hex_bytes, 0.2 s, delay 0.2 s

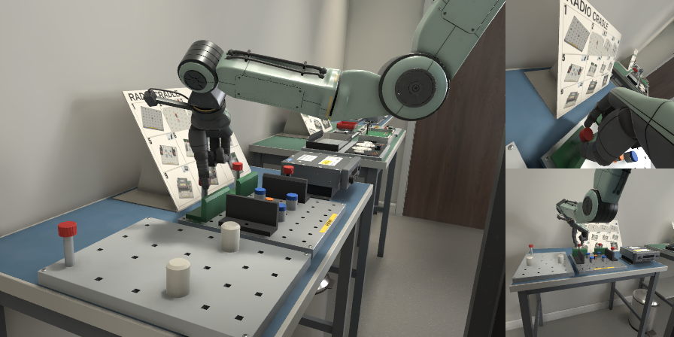R -91 238 850, 2 100 -1, 7 0 100, 16, tips 14 31 149, 26 78 150, 8 53 92, -13 48 82. Base. Camera 1157, 1 24 97, 100 -5 0

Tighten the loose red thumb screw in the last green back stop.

800800800800800800FF585B8617FC7C07947E88007FE80D80080580C800800800
